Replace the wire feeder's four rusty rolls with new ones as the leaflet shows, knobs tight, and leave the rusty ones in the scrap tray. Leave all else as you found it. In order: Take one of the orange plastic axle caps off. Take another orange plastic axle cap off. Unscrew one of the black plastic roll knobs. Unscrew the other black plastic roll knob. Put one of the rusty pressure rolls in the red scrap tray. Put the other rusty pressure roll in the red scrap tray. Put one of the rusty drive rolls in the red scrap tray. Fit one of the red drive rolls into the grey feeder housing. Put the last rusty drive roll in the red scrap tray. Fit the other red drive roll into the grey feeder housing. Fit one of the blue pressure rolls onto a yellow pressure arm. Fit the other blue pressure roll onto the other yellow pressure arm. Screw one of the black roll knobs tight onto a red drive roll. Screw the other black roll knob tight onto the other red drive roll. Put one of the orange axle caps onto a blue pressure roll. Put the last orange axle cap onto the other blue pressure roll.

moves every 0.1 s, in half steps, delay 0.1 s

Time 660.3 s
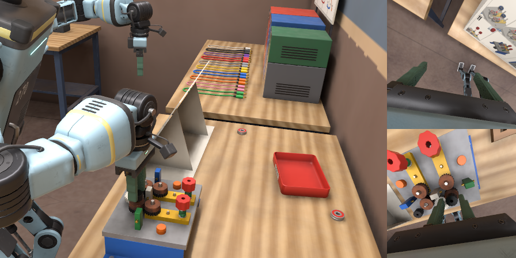C526 R472627429501600501464501407034e430578365 L453610600500600500512500401110e386561638

R502500500500604500500
R500500500500604500500e500500498
R500500500500602500500
R500500500500586498500
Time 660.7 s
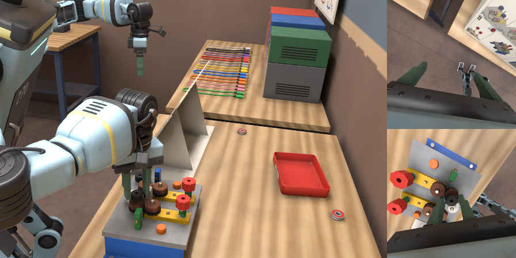C526 R472627430500600500408500460034e430579366 L453610600500600500512500401110e386561638

R500500500500548498500
hold
hold
hold
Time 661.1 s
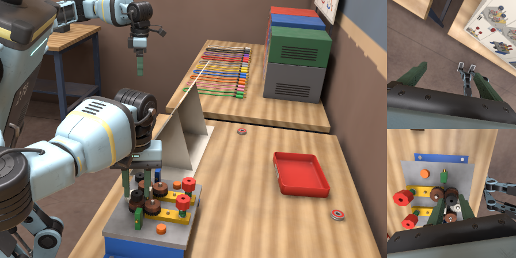C526 R472627430501600500401501490034e430580366 L453610600500600500512500401110e386561638

hold
hold
R500502500
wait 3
R500500500502500500466
hold
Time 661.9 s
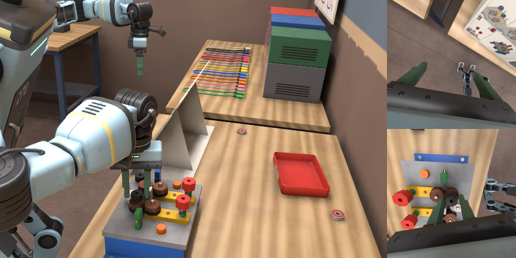C526 R472627429501600500401501489034e430580366 L453610600500600500512500401110e386561638

hold
hold
R500500500500484500500
R500500498498444502500
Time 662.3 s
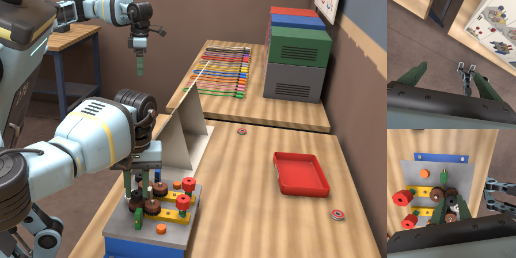C526 R472627429501600501401501489026e429580365 L453610600500600500512500401110e386561638

R500500498498410502500
R500500498500398500500
R500500498500398500500e500490498
R500500498498396500500
